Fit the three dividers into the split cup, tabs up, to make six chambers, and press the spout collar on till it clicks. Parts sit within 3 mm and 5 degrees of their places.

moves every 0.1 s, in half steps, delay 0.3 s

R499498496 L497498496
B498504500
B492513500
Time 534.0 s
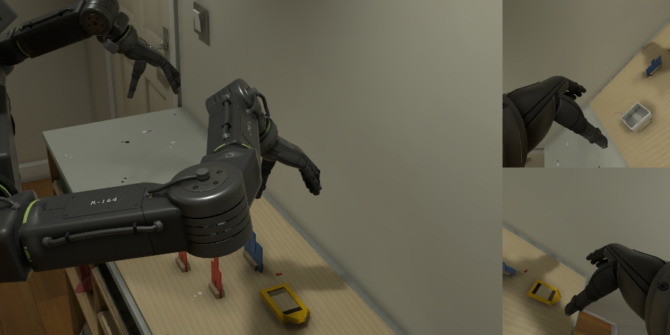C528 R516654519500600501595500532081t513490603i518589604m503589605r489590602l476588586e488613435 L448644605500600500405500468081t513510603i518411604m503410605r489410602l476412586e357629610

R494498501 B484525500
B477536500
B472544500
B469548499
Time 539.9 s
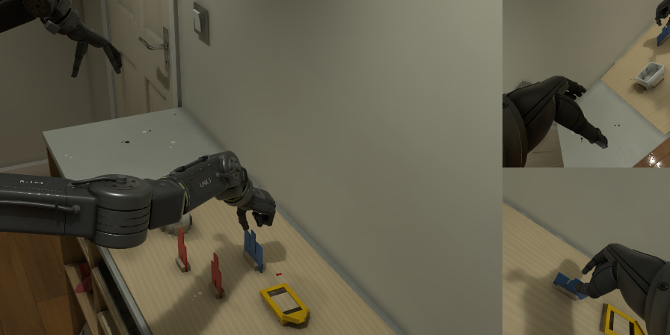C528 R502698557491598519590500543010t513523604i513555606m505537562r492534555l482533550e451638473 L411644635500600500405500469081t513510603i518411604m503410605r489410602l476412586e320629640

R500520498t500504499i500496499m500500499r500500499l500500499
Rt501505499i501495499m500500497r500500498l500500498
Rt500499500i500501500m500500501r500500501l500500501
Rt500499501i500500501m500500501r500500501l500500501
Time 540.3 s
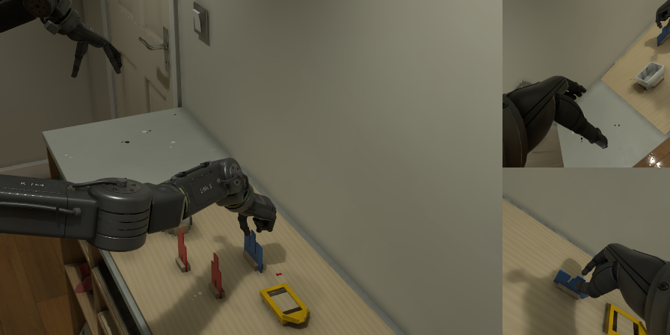C528 R503702557491598519590500544005t513526604i513552605m505537562r492534555l482533550e450640474 L411644635500600500405500469081t513510603i518411604m503410605r489410602l476412586e320629640

Rt500501501i500499501m500500502
hold
Rt500504500i501495500
Rt499504500i500495500
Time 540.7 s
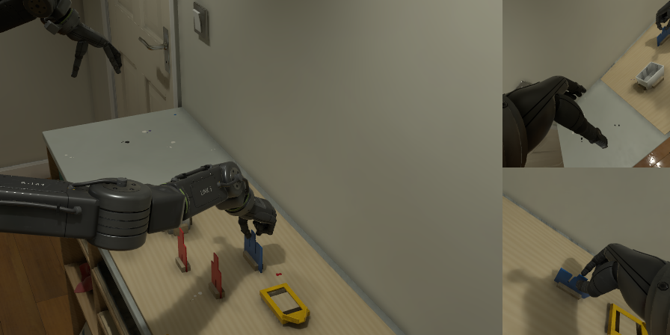C528 R503703557491598519590500544004t513527604i513550605m505537562r492534555l482533550e450640475 L411644635500600500405500469081t513510603i518411604m503410605r489410602l476412586e320629640

Rt499504500i500495500
Rt500504500i501496499
Rt500502500i500498499
Rt501504498i501495498m500500499r500500499
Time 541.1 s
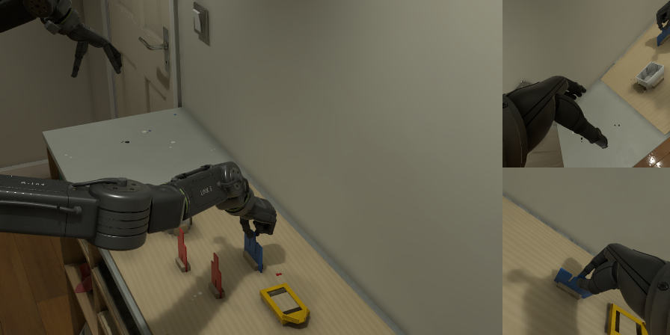C528 R503703557491598519590500544000t512532604i514545606m505537562r492534555l482533550e450640475 L411644635500600500405500469081t513510603i518411604m503410605r489410602l476412586e320629640

Rt501507497i501492497m500500497r500500497l501500498
R498496498
R498484498m500500497
R496470499m500500497r500500498l500500498
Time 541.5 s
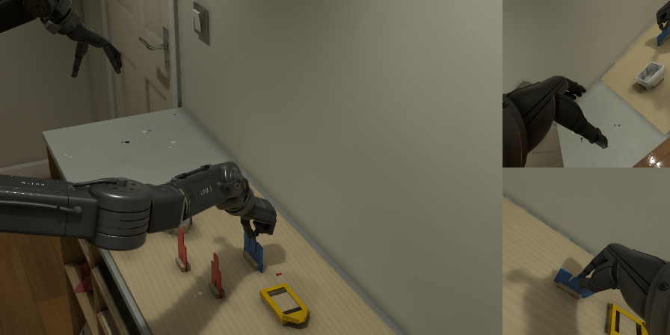C528 R503703557491598519590500544000t513532604i514544605m505537561r492534554l482533550e450640475 L411644635500600500405500469081t513510603i518411604m503410605r489410602l476412586e320629640

R490456502502502498500r500500498
R482446510m500500497r500500498l500500498
R463438526504504499500
R441436541504504499500m500500498r500501498l501501498
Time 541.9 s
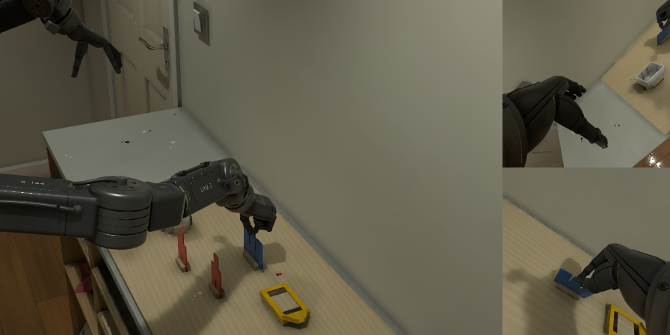C528 R502699558492598519590499544000t513533604i514543605m505537557r492534552l482533547e450638474 L411644635500600500405500469081t513510603i518411604m503410605r489410602l476412586e320629640

R422438555506506499500e500470518
R408442566506508499500e498470529
R401450574508508498500e495476546
R396458577508508498500m500501499r500501499l499501499e493482553
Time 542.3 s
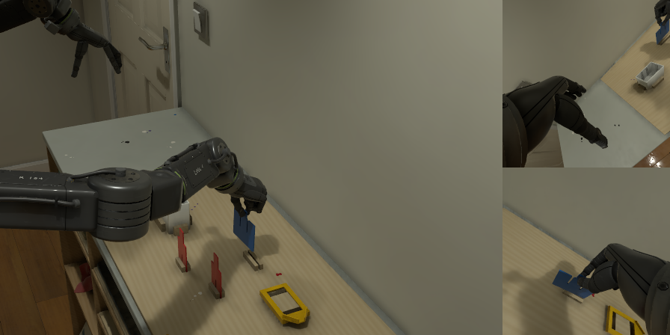C528 R495690564493598521591498542000t513533604i514543605m505537555r492534550l482534545e451633474 L411644635500600500405500469081t513510603i518411604m503410605r489410602l476412586e320629640

R396462579508508498500
R396470579508508498500
R398476577505508497500
R399484574506508499500
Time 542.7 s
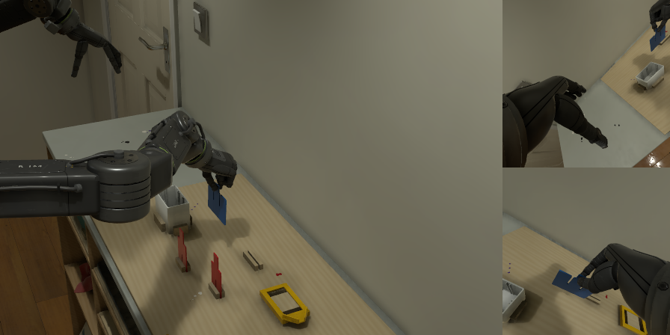C528 R479683576495597525593495537000t513533604i514543605m505538554r492535549l482535544e450630482 L411644635500600500405500469081t513510603i518411604m503410605r489410602l476412586e320629640

R410496566506506499500e474502573
R422504557506504499500
R443510541
R462512524502502500500
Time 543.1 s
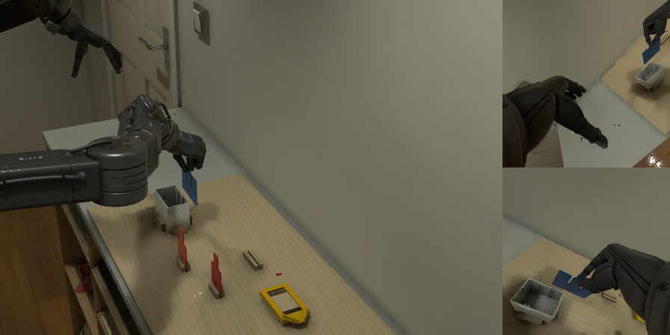C528 R464680589497596528594493533000t513533604i514543605m505538554r492535548l481535544e447630493 L411644635500600500405500469081t513510603i518411604m503410605r489410602l476412586e320629640

R478510511502502500500
hold
hold
R498498498
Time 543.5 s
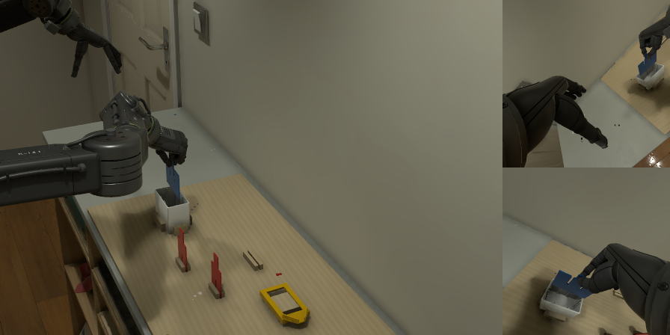C528 R457682595498596530595492531000t513533604i514543605m505538554r492535548l481535544e444631499 L411644635500600500405500469081t513510603i518411604m503410605r489410602l476412586e320629640

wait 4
R499498494
hold
R497498495
hold
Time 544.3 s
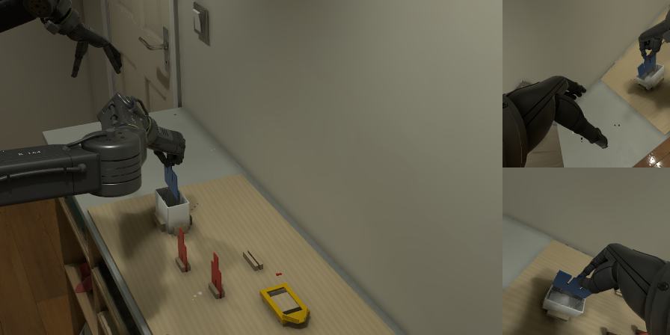C528 R456682595498595530595492531000t513533604i514543605m505538554r492535548l481535544e444631499 L411644635500600500405500469081t513510603i518411604m503410605r489410602l476412586e320629640

hold
R499498496
hold
hold
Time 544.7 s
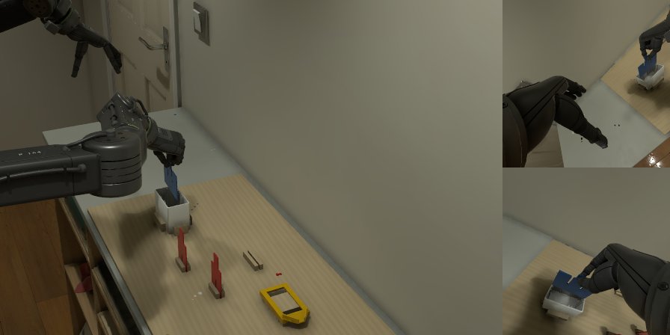C528 R456682595498595530595492531000t513533604i514543605m505538554r492535548l481535544e444631499 L411644635500600500405500469081t513510603i518411604m503410605r489410602l476412586e320629640

R500500498
R500506498498498502500
R500510498499496504500
R502512498499496504500
R502510498
hold
R499502496
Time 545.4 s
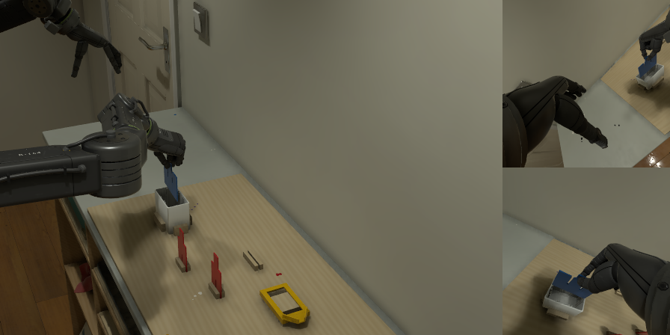C528 R456683595497596529594493532000t513533604i514543605m505538554r492535548l481535544e444632499 L411644635500600500405500469081t513510603i518411604m503410605r489410602l476412586e320629640

hold
hold
hold
R497500496
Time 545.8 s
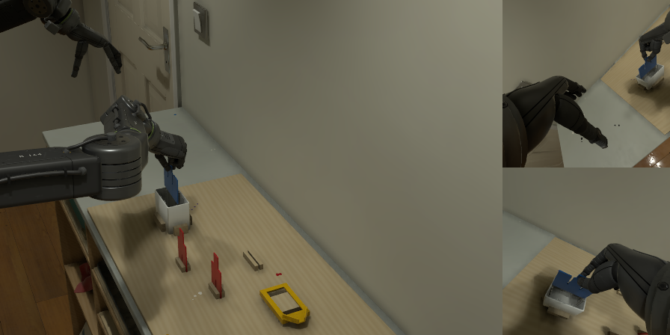C528 R457684595496596529594494533000t513533604i514543605m505538554r492535548l481535544e444633499 L411644635500600500405500469081t513510603i518411604m503410605r489410602l476412586e320629640

R497502496
R499504494
hold
R501502494
R501502494
R499504494
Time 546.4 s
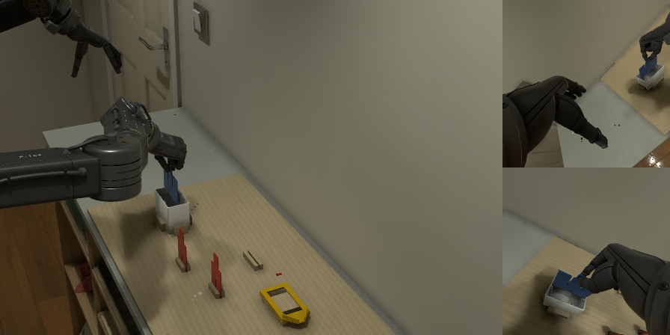C528 R457685595496596529594494533000t513533604i514543605m505538554r492535548l481535544e444633499 L411644635500600500405500469081t513510603i518411604m503410605r489410602l476412586e320629640

R499506496
R498508498
R496510501498502498500e493516508
R496512503495502497500e491516514
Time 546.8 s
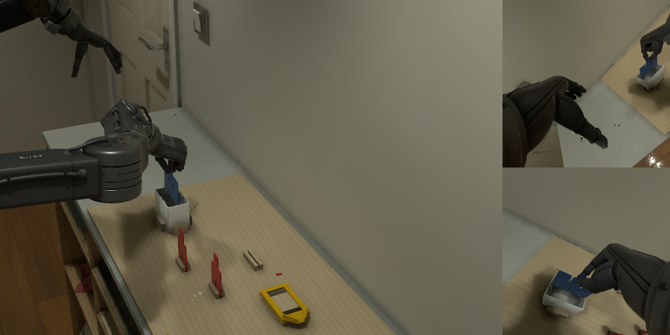C528 R457686594496596529594494533000t513533604i514543605m505538554r492535548l481535544e445634498 L411644635500600500405500469081t513510603i518411604m503410605r489410602l476412586e320629640

R496512503493500495500e489520517
R495512505491500496500e487518517
R495512503491500496500e487520517
R495512503493500495500e487520517
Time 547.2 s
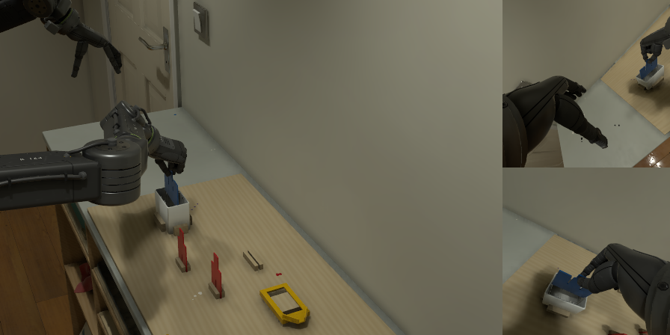C528 R457688595497596527594494533000t513533604i514543605m505538554r492535548l481535544e444636500 L411644635500600500405500469081t513510603i518411604m503410605r489410602l476412586e320629640

R496512501e490524510
R496512501e491522508
R498512498
R500512498
